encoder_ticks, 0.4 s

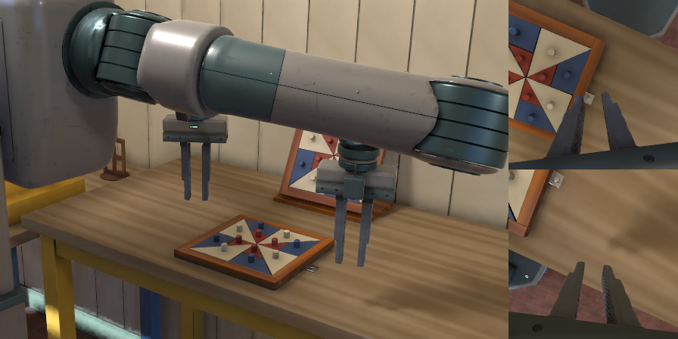R joints 69 80 -86 133 76 -81 31, 393 -405 921, 0 0 -100, 41 -91 0, 26. L joints 77 16 -92 122 -104 92 -37, 420 -12 931, 1 -1 -100, -59 81 -1, 26. Torso joints 765. Base. Camera -541 -922 1423, 75 59 -31, 63 -78 3
2834,2955,1071,3567,2908,1131,2399,26,2927,2226,1002,3440,865,3090,1624,26,765,0,0,2048

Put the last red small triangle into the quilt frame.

2834,2956,1071,3565,2908,1131,2398,26,2953,2353,1024,3542,908,3102,1596,26,765,0,0,2048
